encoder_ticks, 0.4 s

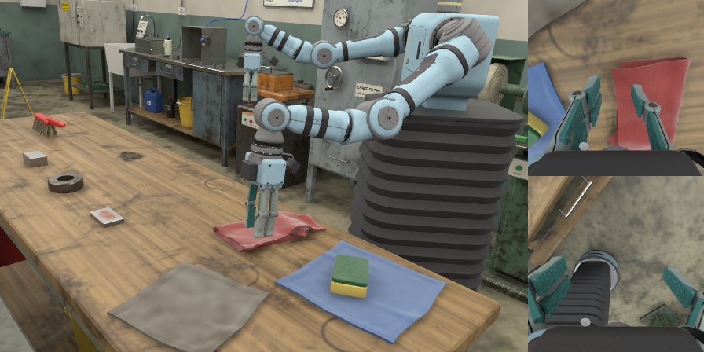R joints 70 0 45 0 -115 0, 552 -212 208, 0 0 -100, 0 -100 0, 120. L joints 46 28 50 15 -94 18, 489 451 63, 7 10 -99, 58 -81 -4, 43. Torso joints 420. Camera 462 1321 484, 2 -94 -34, -100 -4 5
2841,2048,2565,2048,738,2048,120,2572,2362,2622,2217,981,2249,43,420

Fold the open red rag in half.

2840,2048,2565,2048,738,2048,120,2571,2347,2534,2202,1079,2243,32,420
